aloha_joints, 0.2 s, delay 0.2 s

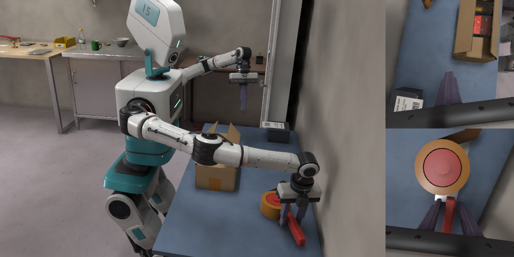R joints 88 28 -98 40 -74 83 -95, 615 -288 20, -5 17 -98, 96 26 0, 43. L joints 93 69 -69 112 -69 95 -27, 410 260 215, 9 -33 -94, -96 -27 1, 0. Torso joints 324. Base. Camera 454 -1220 773, -18 89 -42, 98 20 1
[1.630, 1.210, -1.202, 1.947, -1.211, 1.654, -0.480, 0.00, 1.528, 0.496, -1.717, 0.702, -1.292, 1.449, -1.658, 0.34, 0.324, 0.000, 0.000, 0.000]

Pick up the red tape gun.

[1.630, 1.210, -1.202, 1.947, -1.211, 1.653, -0.480, 0.00, 1.532, 0.497, -1.717, 0.705, -1.292, 1.452, -1.656, 0.00, 0.324, 0.000, 0.000, 0.000]
